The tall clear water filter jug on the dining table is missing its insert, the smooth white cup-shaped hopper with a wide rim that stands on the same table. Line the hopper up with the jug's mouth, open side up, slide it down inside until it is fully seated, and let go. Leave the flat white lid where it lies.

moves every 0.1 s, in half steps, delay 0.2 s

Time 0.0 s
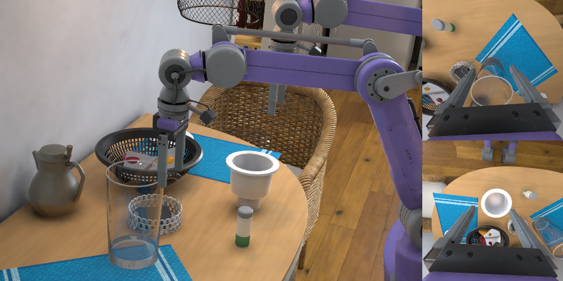C524 R551662670502600501465502406080e654603673 L489676590500600502464502407080e591612590

hold
R501500502 L501500502
R504500507 L505500503500498500500
R510500517500498500500 L510500509500494500500
R516500525 L517498513500490500500
R522500533500496500500 L524498519500486500500
R526500542500496500500 L531498523500484500496
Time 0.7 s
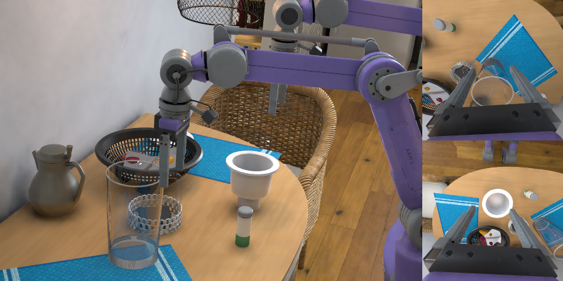C524 R552662672503600501466502406080e655603673 L490676591500600502466502406080e592612590

R529500549500496500500 L536498528500482500500
R531500554500494500500 L541498533500478500494
R534500559500494500500 L546498537500474500500
R536500561502494501500 L549498540500472500500
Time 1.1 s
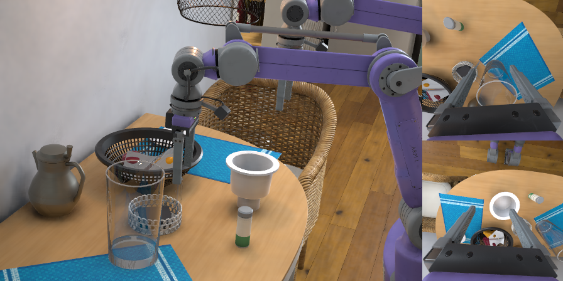C524 R557662681502600501468502405080e660603672 L496675596499600502477502403078e599609591

R536500561502494501500 L550500544500472500500
R538500562500494500500 L554500547501470498495
R536500561501494498500 L555500552501468498500
R534500559502494499500 L556500554500466500497
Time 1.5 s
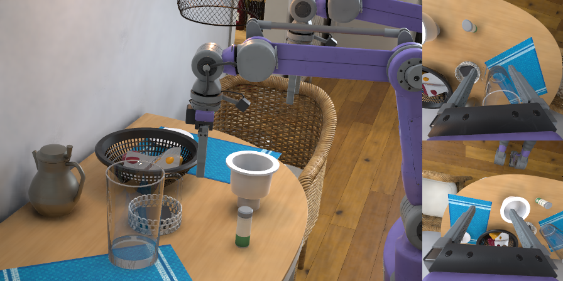C524 R565662694502600501473502404080e665603668 L507675605498600502498502400074e608606591

R531500554502496501500 L556500556500466500500
R530500549500496500500 L555500558502464501500
R526500544 L554502562502464501500
R521500537502496501500 L556504564501464498495
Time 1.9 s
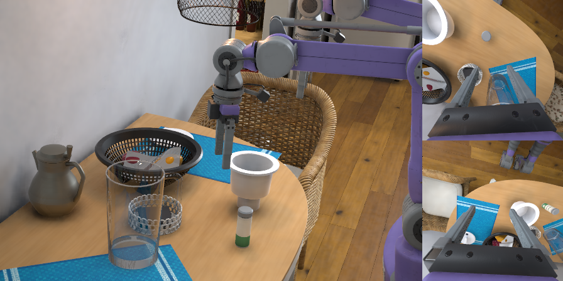C524 R572662706502600501476502403080e666603664 L519675616498600501522501403066e618604590

R516500527 L557506567501464498500
R510500517 L554508568500464500500
R504500509501500498500 L553512568502464501500
R501500504 L551514567502464499495
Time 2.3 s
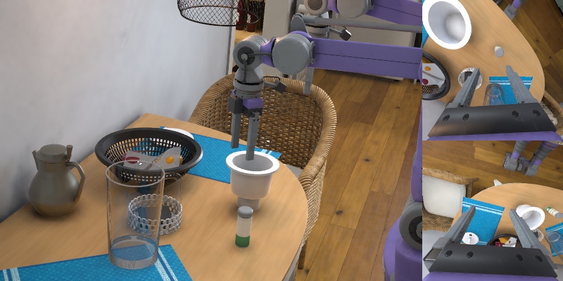C524 R577662714501600502479502402080e666603661 L531676631498600501548501412061e624603587

L545514564501464498500
L542514559501466498500
L540516554502470501500
L537516549502470501496
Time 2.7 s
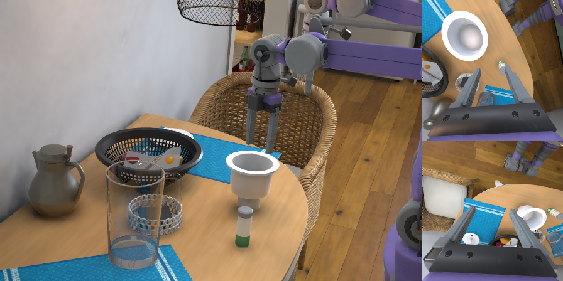C524 R578662716502600502479502402080e665603661 L541679645498600500570502428056e624603584

L532520544501472498500
L527524538501474498500
L522530533500478500500
L520532528500480500500
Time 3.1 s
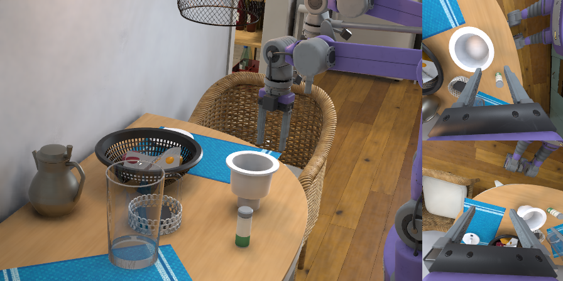C524 R578662716502600502479502402080e665603661 L549683656498600500584502445052e622603584

L515530522502484501500
L511526520502486501500
L509518513501490498500
L506512508501494498500
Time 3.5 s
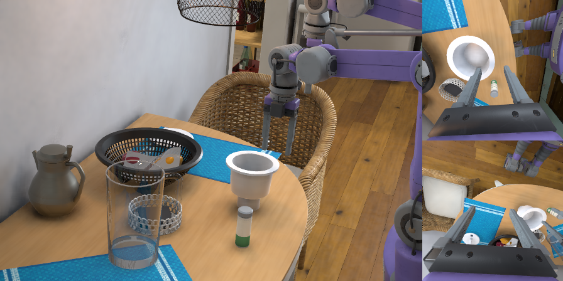C524 R578662716502600502479502402080e665603661 L553689662497600499591502459052e620603586

hold
L499502502
hold
L500500500
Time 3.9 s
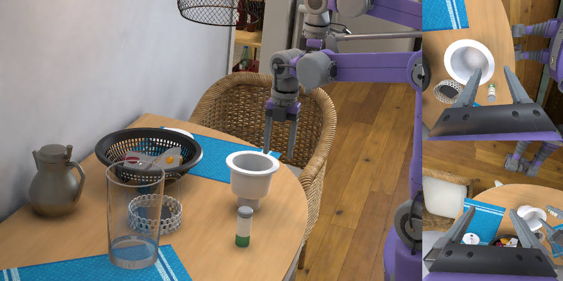C524 R578662716502600502479502402080e665603661 L554692664498600500593502464052e619603587

L500500500500500500497
L500502500
L500506500
L500512500499500502500
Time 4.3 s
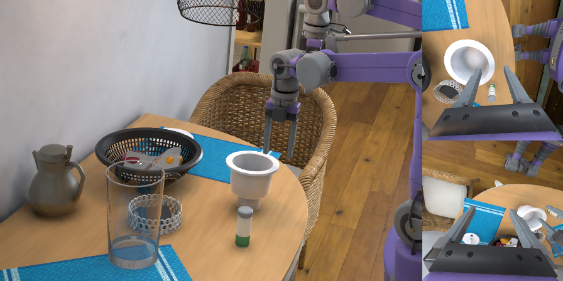C524 R578662716502600502479502402080e665603661 L554692665498600500593502464052e619603587

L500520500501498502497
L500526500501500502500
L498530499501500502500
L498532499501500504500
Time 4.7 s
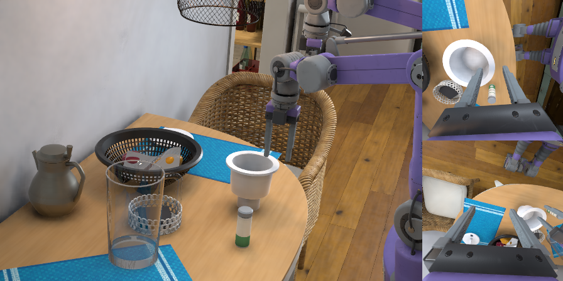C524 R578662716502600502479502402080e665603661 L554695665497600500593503464046e619603587

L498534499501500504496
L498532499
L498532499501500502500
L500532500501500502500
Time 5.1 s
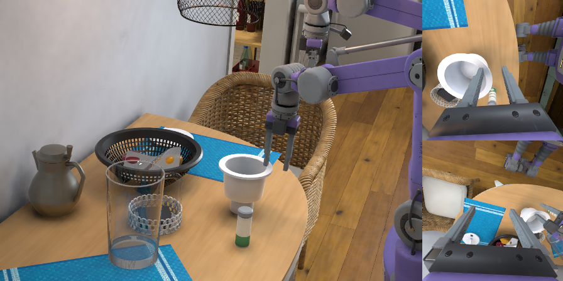C524 R578662716502600502479502402080e665603661 L554702664494600501593506464042e618604588

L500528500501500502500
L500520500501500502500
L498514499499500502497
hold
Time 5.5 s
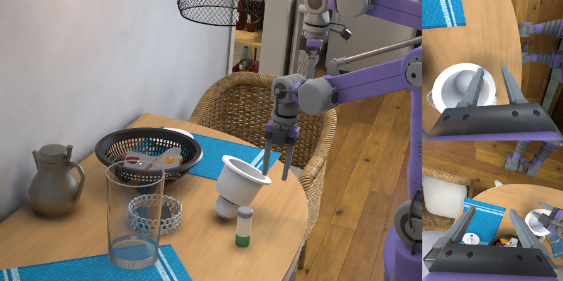C524 R578662716502600502479502402080e665603661 L554708664493600502593507464042e617604589

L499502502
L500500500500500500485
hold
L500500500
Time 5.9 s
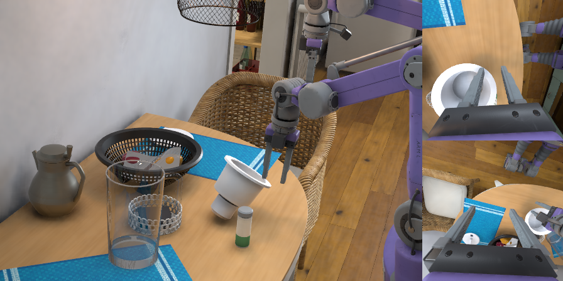C524 R578662716502600502479502402080e665603661 L554710664492600502593508464039e616604590

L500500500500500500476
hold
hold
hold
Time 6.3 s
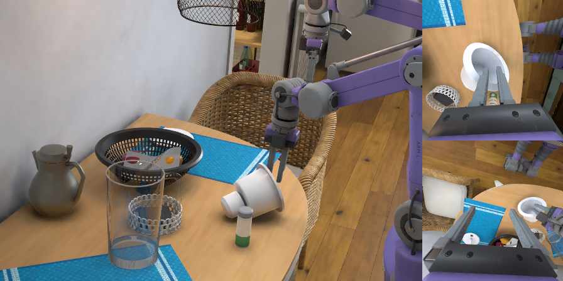C524 R578662716502600502479502402080e665603661 L554710664492600502593508464010e616604590

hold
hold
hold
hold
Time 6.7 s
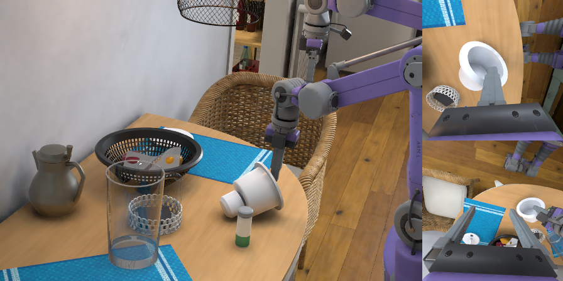C524 R578662716502600502479502402080e665603661 L554710664492600502593508464000e616604590

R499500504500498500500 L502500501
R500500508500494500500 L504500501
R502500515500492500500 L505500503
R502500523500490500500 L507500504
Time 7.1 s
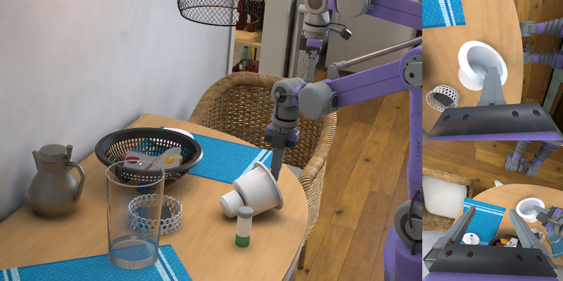C524 R578662716502600502480502402080e665603661 L554710664492600502593508464000e616604590

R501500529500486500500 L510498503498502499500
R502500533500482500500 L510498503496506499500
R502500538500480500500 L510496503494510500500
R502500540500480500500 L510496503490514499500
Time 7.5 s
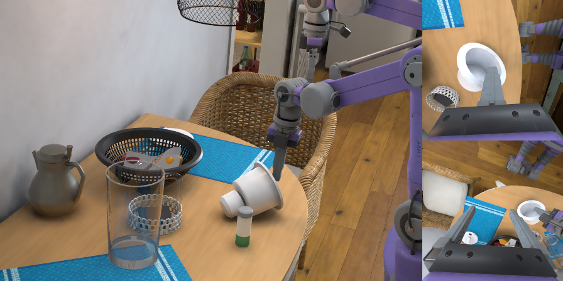C524 R578662721502600502488502401080e663603662 L555710665492600501593508464000e616604590

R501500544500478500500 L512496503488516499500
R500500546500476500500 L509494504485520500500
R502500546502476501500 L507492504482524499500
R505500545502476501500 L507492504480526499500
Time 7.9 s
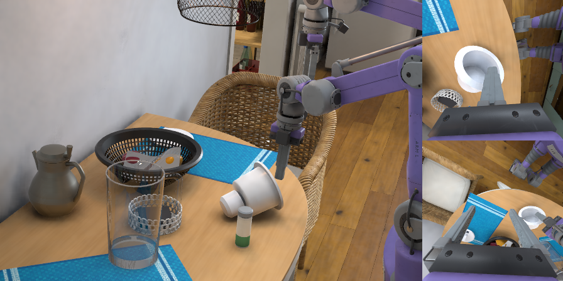C524 R578662728502600502501502400080e658603664 L557709665492600496590506456000e615604591

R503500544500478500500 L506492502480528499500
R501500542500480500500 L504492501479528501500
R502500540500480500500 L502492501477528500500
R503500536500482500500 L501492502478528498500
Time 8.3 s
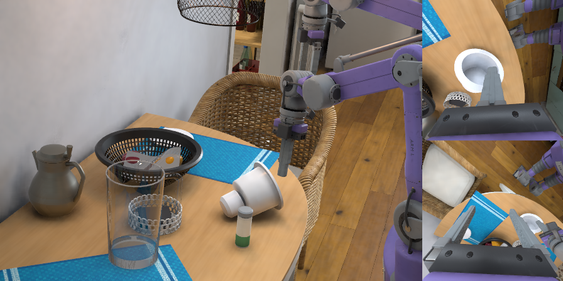C524 R579662739501600502521502402080e653603667 L559708666490598483578497438000e613605595

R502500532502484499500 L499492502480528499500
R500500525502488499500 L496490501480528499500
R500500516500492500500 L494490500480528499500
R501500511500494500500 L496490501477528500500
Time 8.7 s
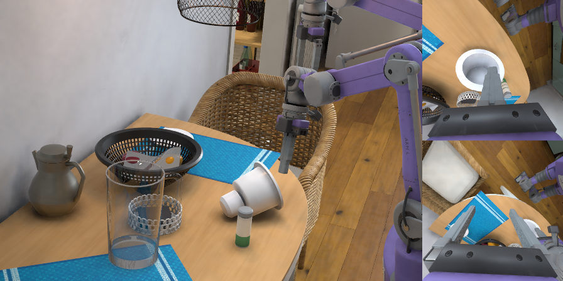C524 R579662747501600502534502406080e649604670 L560706666485594470564486424000e610606600

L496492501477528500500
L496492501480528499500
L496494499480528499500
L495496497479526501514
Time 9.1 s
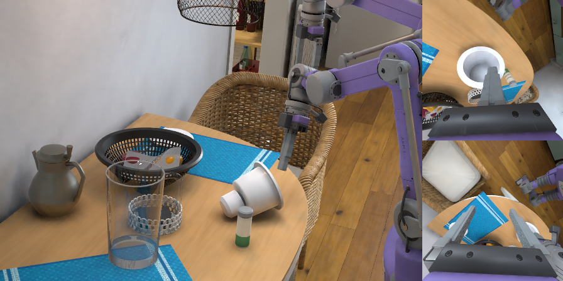C524 R580662750501600503539502408080e648604672 L559704666478588459546472416000e609608605

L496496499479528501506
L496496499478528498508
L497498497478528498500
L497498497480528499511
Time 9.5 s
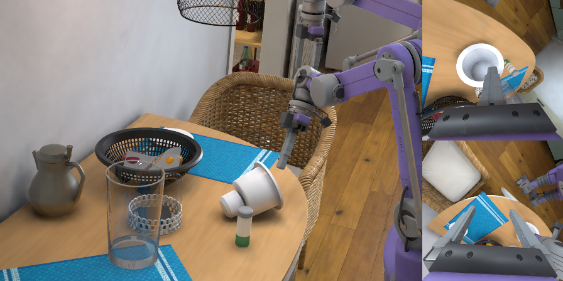C524 R579662750501600503539502408080e648604672 L558703666469582451528459413002e608609609

L496496499480528499500
L496496499479528501508
L496498499479528501500
L496498499480528499509
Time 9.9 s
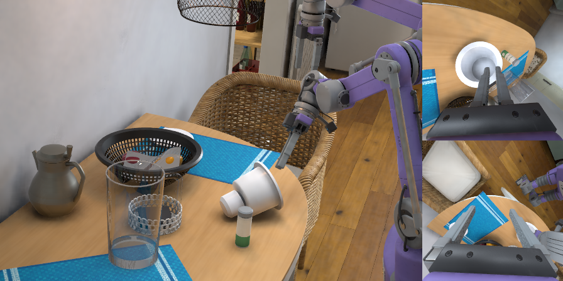C524 R579662750501600503539502408080e648604672 L557702665459574447509445417013e608610612

L496496501480528499500
L496496501477528500510
L496498501477528500500
L496498501480526499510
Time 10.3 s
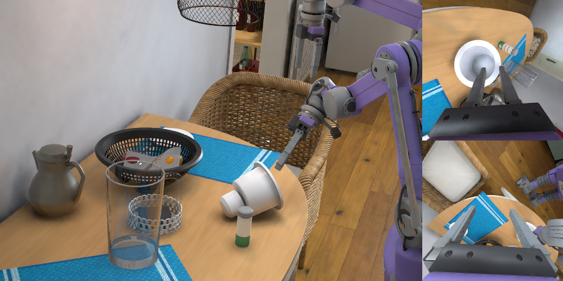C524 R579662750501600503539502408080e648604672 L556702664447566446492433426030e609611614

L496496501480526499500
L498496501479528501509
L497498503479528501500
L497498503480528499508
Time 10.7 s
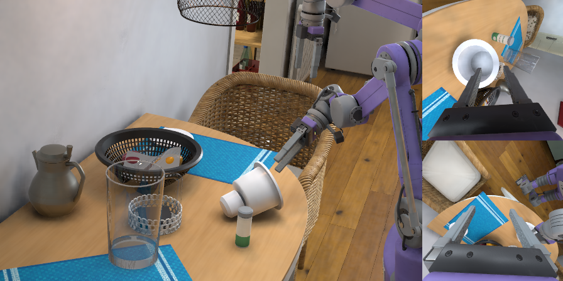C524 R579662750501600503539502408080e648604672 L555701664437557448478422441050e610611616

L496498501480528499500
L496498501480528499507
L498498501482526499500
L499498504484522500504
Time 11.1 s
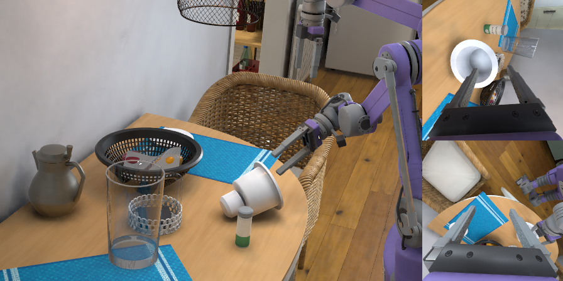C524 R579662750501600503539502408080e648604672 L555700665428551453468415457067e611611616

L499498504485518500500
L499498504490514499500
L498500501492512500500
L498500499494508500500
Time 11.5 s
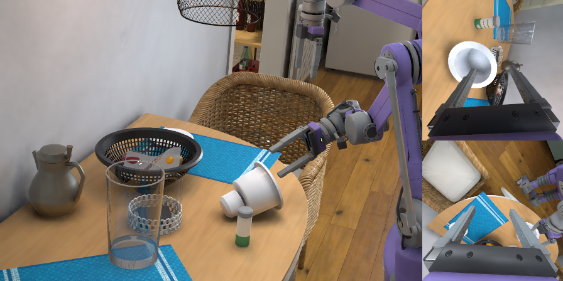C524 R579662750501600503539502408080e648604672 L554700665419544461462411477078e611610615

L500500500
hold
hold
hold
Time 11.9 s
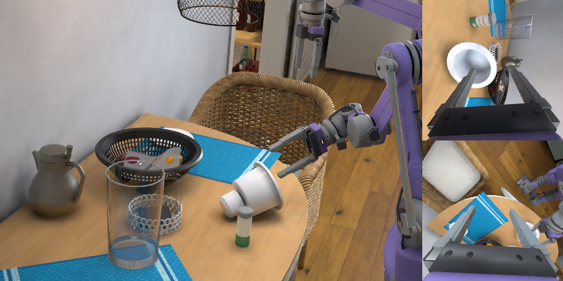C524 R579662750501600503539502408080e648604672 L554699665417543464461410483078e612610615

L498500499
L496502499
L494502498
L493502496
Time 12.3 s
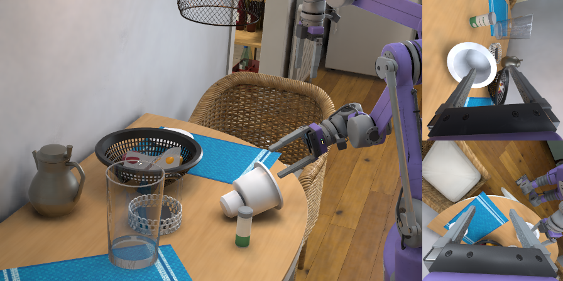C524 R579662750501600503539502408080e648604672 L554699665417543464461410483078e612610615

L491504496
L490504497
L488504497
L488504497
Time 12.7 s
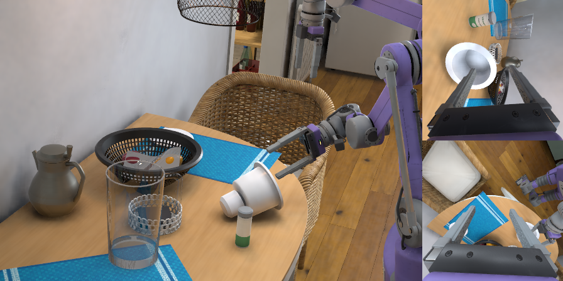C524 R579662750501600503539502408080e648604672 L552700664417543464461410483078e611610615

L491504496
L490504497
L490504497
L490504497
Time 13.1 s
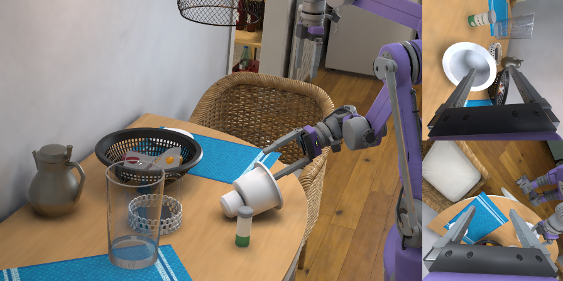C524 R579662750501600503539502408080e648604672 L550701664417543464461410483078e611611615

L491504496
L491504496
L491504496498500501500
L489504495
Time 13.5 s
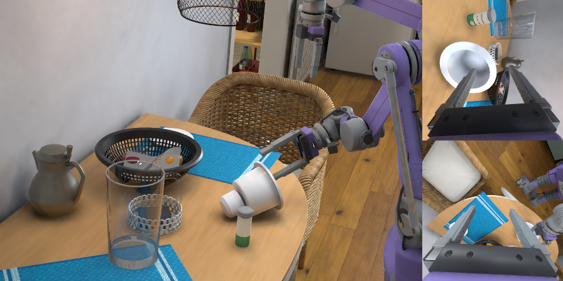C524 R579662750501600503539502408080e648604672 L548702663417543464461410483078e610611615

L490504497
L492504498
L494504498
hold
